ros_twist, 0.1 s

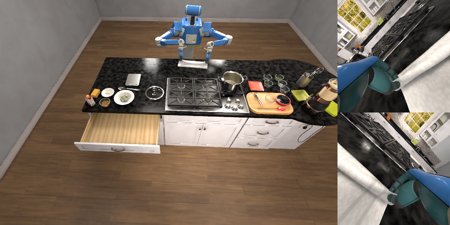R 520 -147 985, 5 -1 -100, 99 -11 5, 4, tips 15 39 122, 20 58 124, 4 59 124. L 558 196 983, 5 -1 -100, -99 11 -5, 3, tips 16 -40 122, 21 -58 125, 4 -58 124. Base. Camera 2473 -220 2349, -61 -3 -79, -4 100 -1

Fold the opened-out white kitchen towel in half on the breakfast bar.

right_twist: {linear: {x: 0.001, y: 0.003, z: -0.005}, angular: {x: 0.00, y: 0.00, z: 0.00}}
right_gripper: {position: 0.000}
right_thumb: {thumb_x: 0.000, thumb_y: 0.000, thumb_z: 0.000}
right_index: {index_x: 0.000, index_y: 0.000, index_z: 0.000}
right_middle: {middle_x: 0.000, middle_y: 0.000, middle_z: 0.000}
left_twist: {linear: {x: 0.000, y: 0.000, z: 0.000}, angular: {x: 0.00, y: -0.05, z: 0.01}}
left_gripper: {position: 0.000}
left_thumb: {thumb_x: 0.000, thumb_y: 0.000, thumb_z: 0.000}
left_index: {index_x: 0.000, index_y: 0.000, index_z: 0.000}
left_middle: {middle_x: -0.001, middle_y: 0.009, middle_z: 0.006}
cmd_vel: {linear: {x: 0.000, y: 0.000}, angular: {z: 0.00}}
